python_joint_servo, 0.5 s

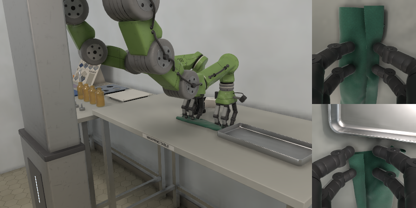R joints -9 23 17 61 136 126 -42, 584 -117 900, 0 0 -100, -99 -12 0, 24, tips 19 -20 147, 18 20 146, -18 20 147, -18 -20 146. L joints -16 21 38 32 139 124 -18, 554 53 902, -16 0 -99, 98 16 -15, 24, tips 18 20 147, 18 -20 147, -18 -20 146, -18 20 147. Torso joints 803. Base. Camera -350 -847 1321, 59 76 -27, 78 -62 -4
right.servo_j([-0.158, 0.405, 0.295, 1.064, 2.367, 2.199, -0.738])
right.gripper.move(0.024)
right.move_thumb(0.019, -0.020, 0.147)
right.move_index(0.018, 0.020, 0.146)
right.move_middle(-0.018, 0.020, 0.147)
right.move_ring(-0.018, -0.020, 0.146)
left.servo_j([-0.276, 0.374, 0.670, 0.553, 2.423, 2.173, -0.321])
left.gripper.move(0.024)
left.move_thumb(0.018, 0.020, 0.147)
left.move_index(0.018, -0.020, 0.147)
left.move_middle(-0.018, -0.020, 0.146)
left.move_ring(-0.018, 0.020, 0.147)
torso.move(0.803)
base.move(0.000, 0.000, 0.000)

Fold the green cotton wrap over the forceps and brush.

right.servo_j([-0.159, 0.411, 0.282, 1.057, 2.380, 2.177, -0.724])
left.servo_j([-0.275, 0.372, 0.667, 0.556, 2.428, 2.166, -0.318])
left.gripper.move(0.023)
left.move_index(0.018, -0.019, 0.147)
left.move_middle(-0.018, -0.020, 0.147)
left.move_ring(-0.018, 0.020, 0.146)
